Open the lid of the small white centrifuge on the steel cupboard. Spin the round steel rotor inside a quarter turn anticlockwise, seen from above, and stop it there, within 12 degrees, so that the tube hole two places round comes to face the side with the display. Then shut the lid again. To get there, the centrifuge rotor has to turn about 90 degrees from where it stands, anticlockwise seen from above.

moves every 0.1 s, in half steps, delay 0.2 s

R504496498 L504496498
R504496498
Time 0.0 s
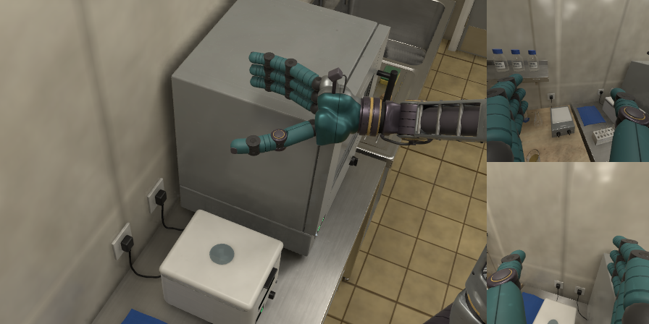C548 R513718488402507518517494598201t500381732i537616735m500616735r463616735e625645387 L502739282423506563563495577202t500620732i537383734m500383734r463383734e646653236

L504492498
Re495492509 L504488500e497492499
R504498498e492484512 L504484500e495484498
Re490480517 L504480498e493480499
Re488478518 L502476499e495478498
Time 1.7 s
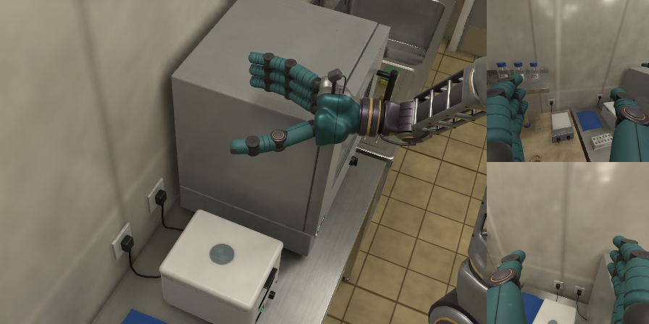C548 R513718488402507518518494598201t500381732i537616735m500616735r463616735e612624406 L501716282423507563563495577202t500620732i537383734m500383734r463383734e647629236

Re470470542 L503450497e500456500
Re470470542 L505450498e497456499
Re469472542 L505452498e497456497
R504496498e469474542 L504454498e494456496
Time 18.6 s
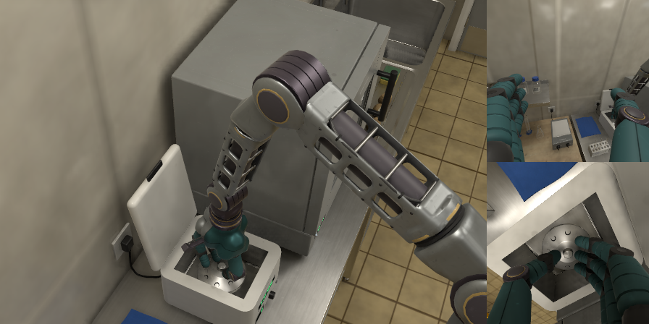C548 R498858476497600505444494583031t500469732i537528735m500528735r463528735e528667443 L501689282423507563563494577202t500620732i537383734m500383734r463383734e646603236

R501500502501422502500
R501500502501422502500
R501500502501422502500
R500502500501424502500
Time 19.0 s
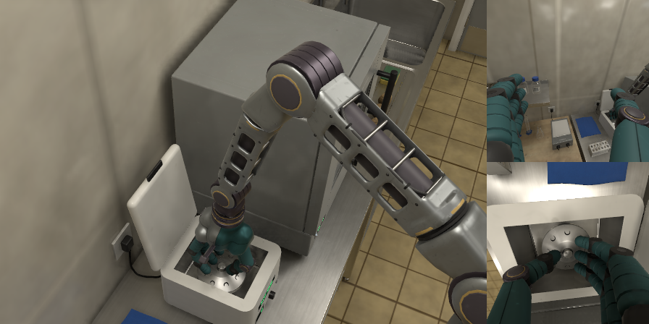C548 R498858476495600503410494543031t500468732i537528735m500528735r463528735e534666450 L502689282423507563563495577202t500620732i537383734m500383734r463383734e646603236

R502502499499430503500
R501500497499440503500
R502500499499450503500t500501500
R501500497499462503500
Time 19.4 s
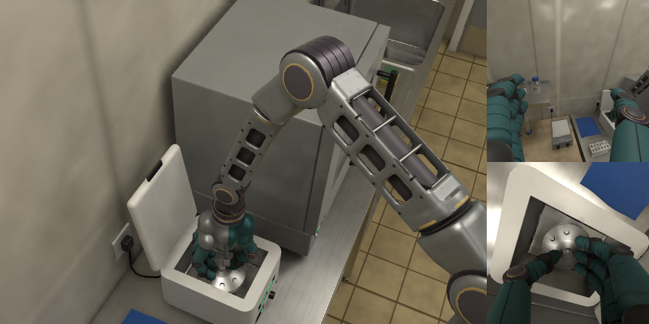C548 R498858476494600500401494487032t500468732i537528735m500528735r463528735e542668458 L502689282423507563563495577202t500620732i537383734m500383734r463383734e646603236

R502500499499476503500
R501500497499488503500
Rt500502499
hold
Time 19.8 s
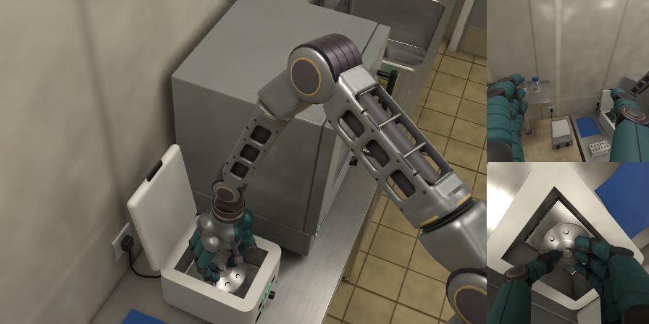C548 R498858476494600498405494468032t500468732i537528735m500528735r463528735e545669461 L502689282423507563563495577202t500620732i537383734m500383734r463383734e646603236

hold
R501474497t500496500i500505500m500505500r500505500
R501444497t500489500i500511500m500511500r500511500
R502408499499504503500t500484500i500516500m500516500r500516500
R504388498500508504500t500484500i500515500m500515500r500515500
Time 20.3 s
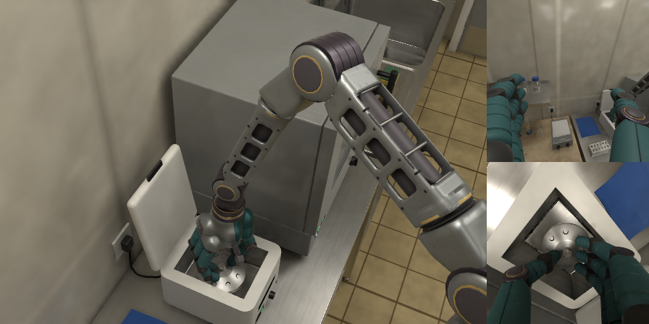C548 R497856476494600498406493468036t500467732i537531735m500531735r463531735e546668461 L501689282423507563563495577202t500620732i537383734m500383734r463383734e646603236

R499378503499514507500t500490500
R496378502498522510500
R491382504499530513500
R489388505498534516500
